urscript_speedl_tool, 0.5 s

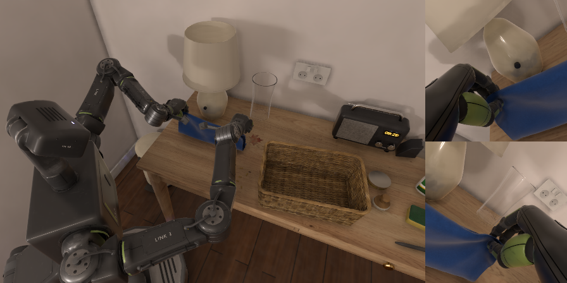R 89 744 746, 16 93 34, 38 -38 84, 0, tips 20 47 121, 22 62 127, 3 54 124, -12 51 122, -27 53 109. L -145 746 843, 13 93 34, -32 37 -87, 0, tips 18 -49 120, 21 -63 126, 3 -55 124, -13 -52 122, -28 -54 109. Camera 863, -2 73 68, 100 3 0

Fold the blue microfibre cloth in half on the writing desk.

speedl(in_tool([0.001, 0.088, 0.013, -0.27, 0.01, 0.01]), a=5) # right
rq_move(255) # right
set_thumb([0.000, 0.000, 0.000]) # right
set_index([0.000, -0.002, -0.001]) # right
set_middle([0.000, -0.004, -0.001]) # right
set_ring([0.000, -0.002, 0.000]) # right
set_little([0.000, -0.002, 0.000]) # right
speedl(in_tool([0.004, -0.090, 0.012, 0.29, 0.00, -0.01]), a=5) # left
rq_move(255) # left
set_thumb([0.000, 0.000, 0.000]) # left
set_index([0.000, 0.000, 0.000]) # left
set_middle([0.001, 0.002, 0.000]) # left
set_ring([0.000, 0.000, 0.000]) # left
set_little([0.000, 0.000, 0.000]) # left
